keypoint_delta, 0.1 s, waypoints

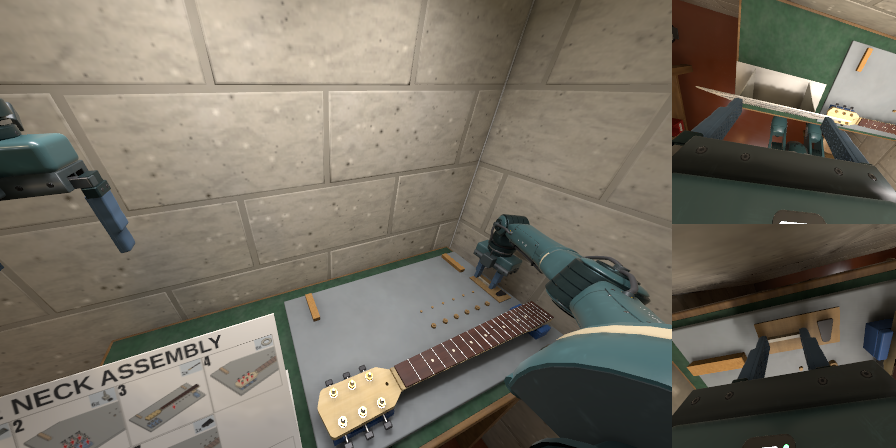R 487 541 523, 1 100 2, 37 1 -93, 43. L -315 162 198, 0 100 0, 93 0 37, 110. Base. Head -22 32. Camera 575, 0 53 85, 100 0 0

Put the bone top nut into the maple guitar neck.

R500500501503500489496499507 L500500500 B500500500
